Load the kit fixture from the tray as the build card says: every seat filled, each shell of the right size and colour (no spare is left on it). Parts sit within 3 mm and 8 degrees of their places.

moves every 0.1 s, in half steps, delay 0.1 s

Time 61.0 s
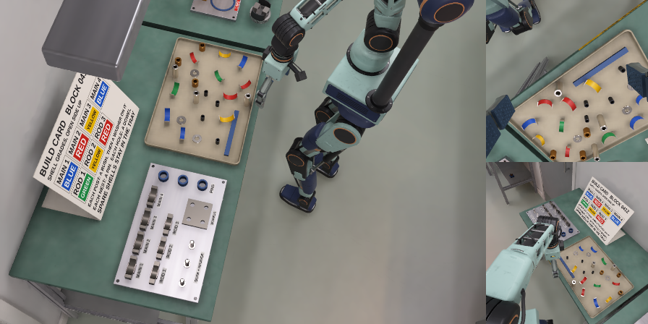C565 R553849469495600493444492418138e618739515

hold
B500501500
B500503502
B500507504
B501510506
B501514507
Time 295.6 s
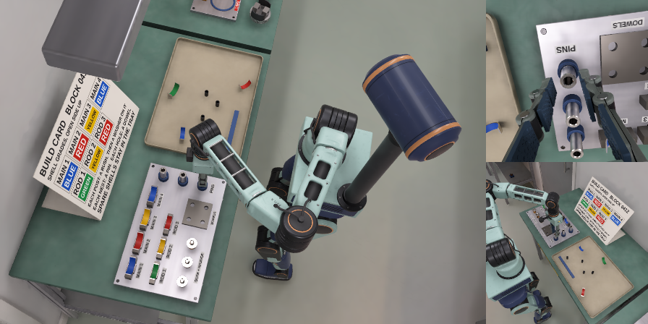C565 R504888412501600492493492401033e559809346

R512486553e466486519
R520496572500500500500e453490526
R525498590e440488536
R530498599501500501500e433486546
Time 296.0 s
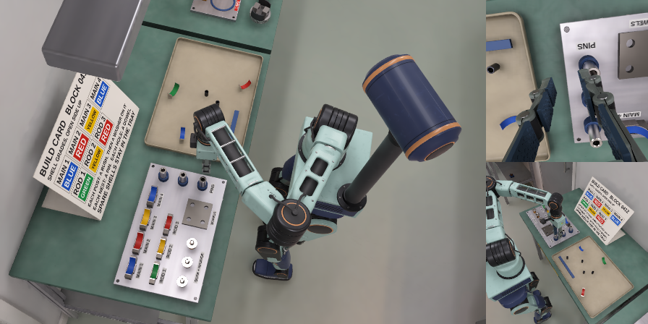C565 R507884423501600492493492401033e552806350

R528500601501500501500e428486553
R525504595e428488558
R521504577e443492550
R518504555e461498535
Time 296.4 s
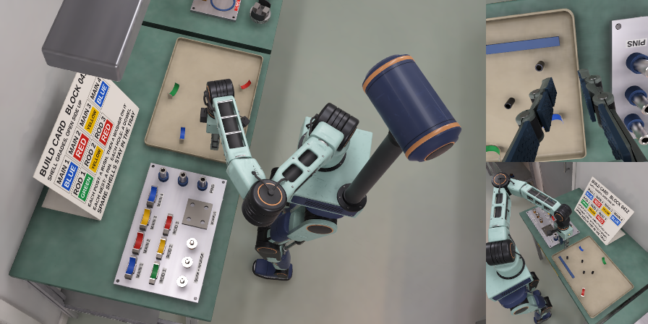C565 R513884444500600491493491401033e537802362

R512514533501500501500e474506522
R505530517
R500546506
R497552500
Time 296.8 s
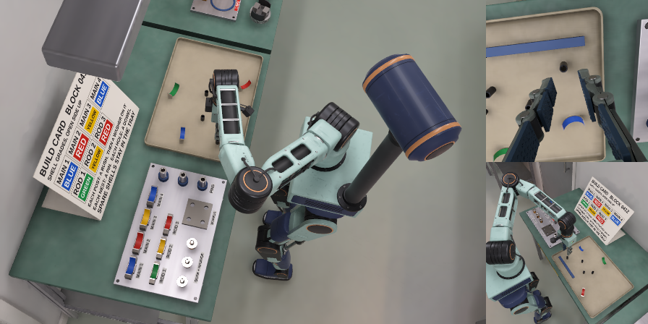C565 R515887452499600491493491401033e530803368

R499546501
R500534503e491524503
R501520501
hold
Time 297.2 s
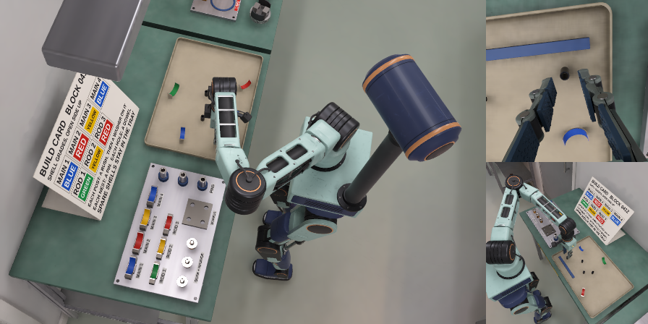C565 R515897453500600491493491401033e528808369

hold
hold
R500512503500500500494
R500526503
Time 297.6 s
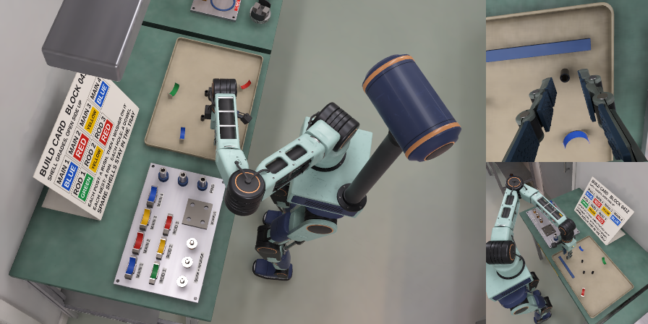C565 R515898453499600492493492401033e528809369

R500528503
R503524503
R501516501
R499510501
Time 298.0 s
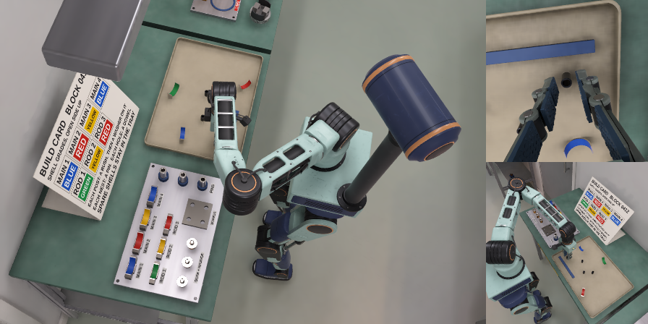C565 R516903453499600491493491401027e526811370

R500504500
hold
R500500500
hold
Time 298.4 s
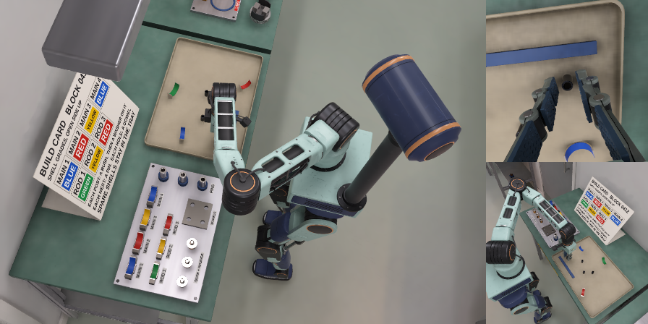C565 R516905453499600492493492401027e526811370

R500500500500500500473
hold
hold
hold
hold
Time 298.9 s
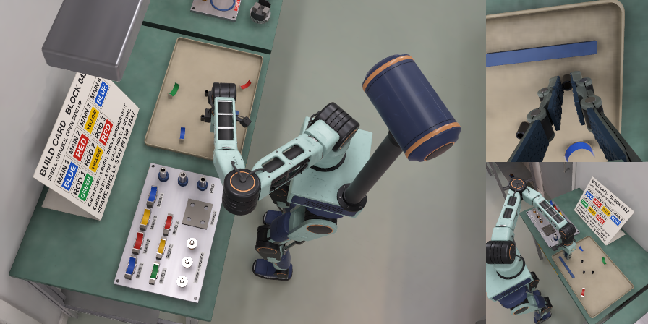C565 R516905453499600492493492401013e526811370

hold
R500498500
R499490501
R497480500e503498497
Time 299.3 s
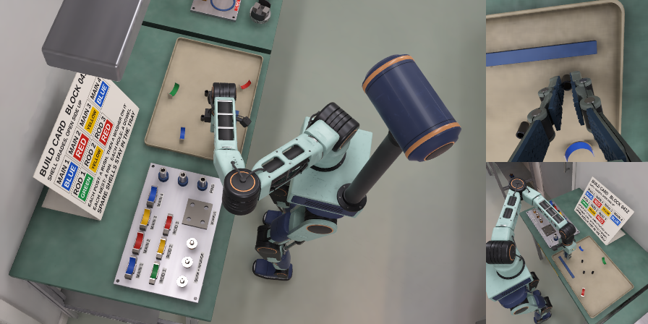C565 R516904453499600492493492401013e526811370

R499466499
R499458499
R501464499
R501474499
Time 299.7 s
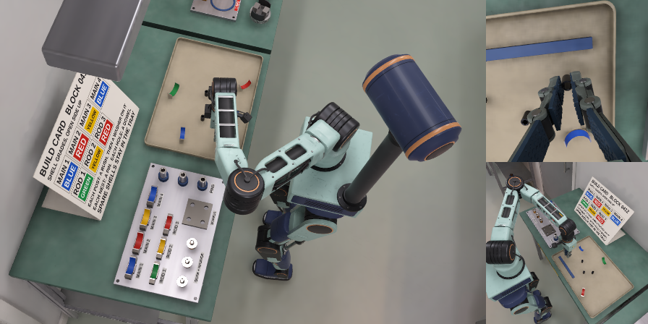C565 R515897453499600492493492401013e527808369

R501486499
hold
hold
hold
R500490500
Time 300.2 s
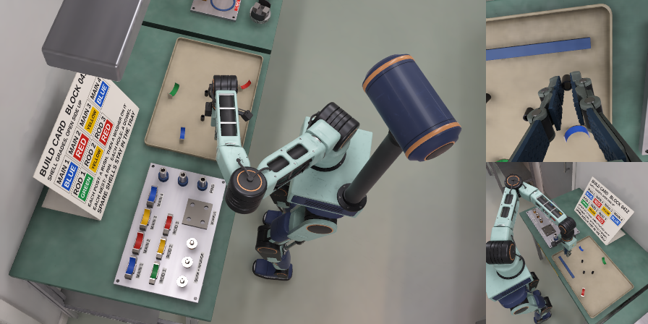C565 R516894453499600492493492401013e528806369

R501480499
R506482489
R513488473499500499500e523498478
R519490448497500500500e543496461
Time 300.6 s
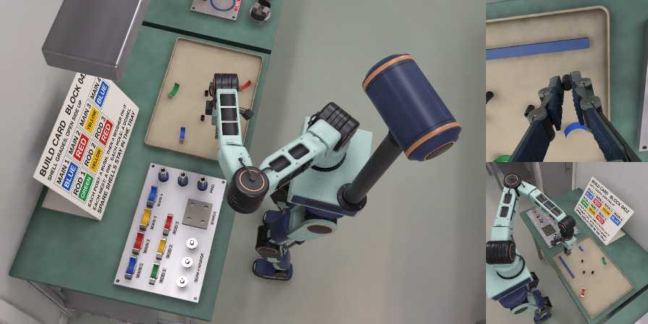C565 R516891452499600492493491401013e530804368

R525492425497500500500e567494443
R524496407494500500500e585496432
R517500394e597500436
R503502391493500498500e597504442
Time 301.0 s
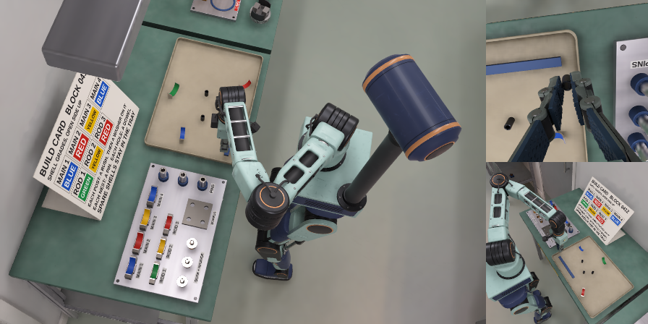C565 R521890437499599490493489401013e543804356

R490504392493500498500e591504453
R476502392492500500500e581500466
R465500398e565498478
R452502402493500501500e543504487
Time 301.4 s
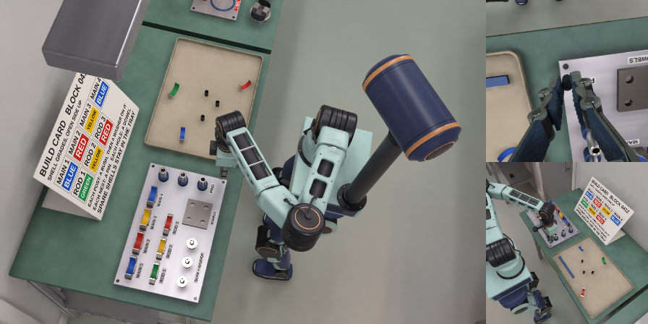C565 R519890414499599486493486401013e564805345

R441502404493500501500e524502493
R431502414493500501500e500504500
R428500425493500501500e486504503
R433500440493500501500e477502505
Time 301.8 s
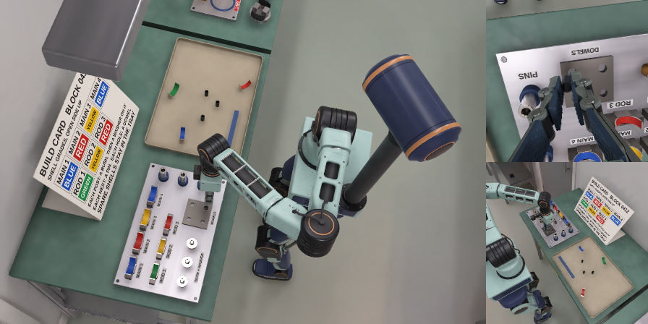C565 R507890393500598482493482402013e571806343

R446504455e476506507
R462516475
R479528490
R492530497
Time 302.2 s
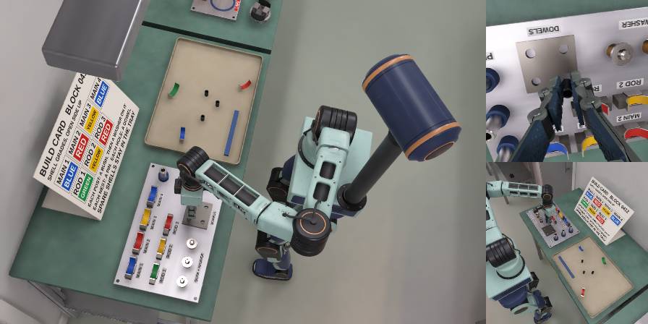C565 R495892383500598480493480402013e567807344

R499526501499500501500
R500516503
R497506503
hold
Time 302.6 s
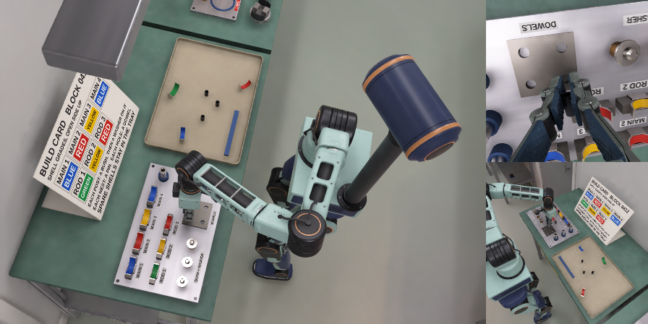C565 R494897382499598479493479403009e565810344

hold
hold
R500484500
R500464500e508484500
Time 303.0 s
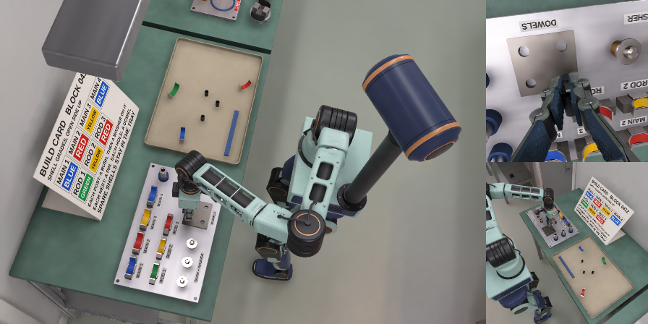C565 R494897383499598479493479402009e565810344

R500442500e508476503
R499430501e504468507
R499422501e506460509
R501426501e504464510
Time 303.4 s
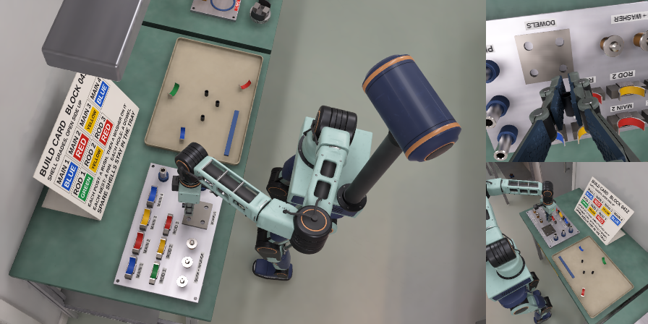C565 R494884383499598479493479402009e567804344

R500440500
R500460500
R500482500
R500494500
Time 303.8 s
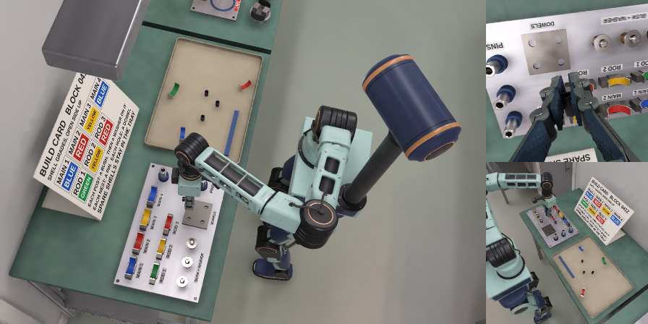C565 R494872383499598479493479402009e568798346

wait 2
R500500503
R503502511501498499500
R505502531506494494500
R511500551510490490500
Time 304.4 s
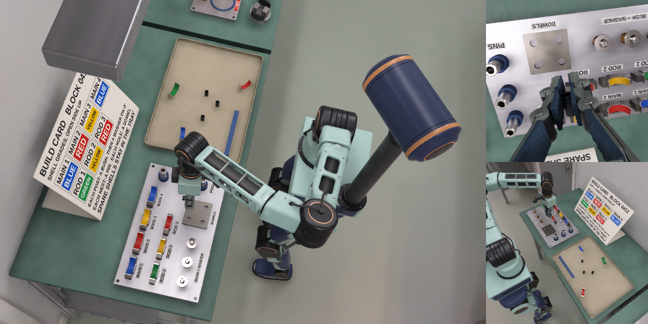C565 R494872384500598479494479402009e568797346

R516500574514486486500e463508511
R520502589519484485500e456516512
R521504599520482481500
R521506599519482479500
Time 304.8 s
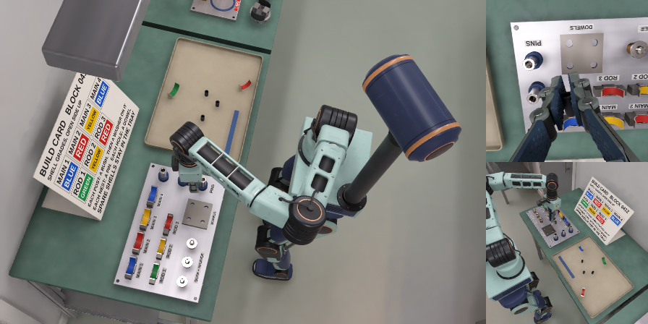C565 R498873399510599489502489401009e560799349

R522504606520480478500
R524502608520480478500
R524502608519480479500e452524522
R522502609517482478500e447534523
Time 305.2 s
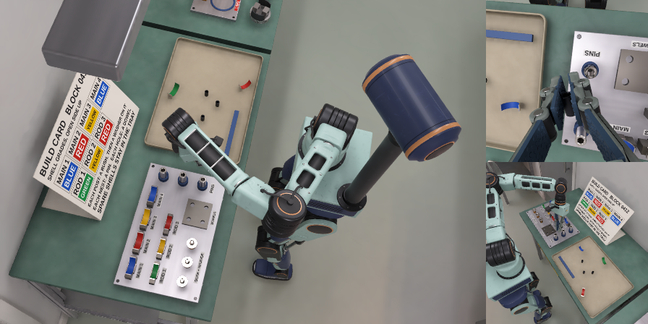C565 R503873422526596505515501401009e549801353

R519500609517482475500e446532527
R514498609517482475500
R517496606517482475500
R520494606515482475500
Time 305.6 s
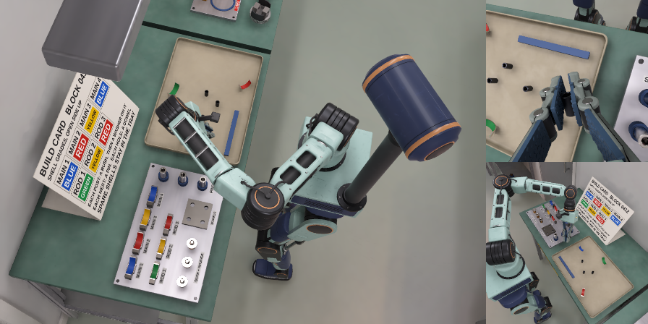C565 R508873446541589521529508405009e537807360

R520494604515484475500
R518496605513484473500
R517500606515484472500
R514502606515484472500
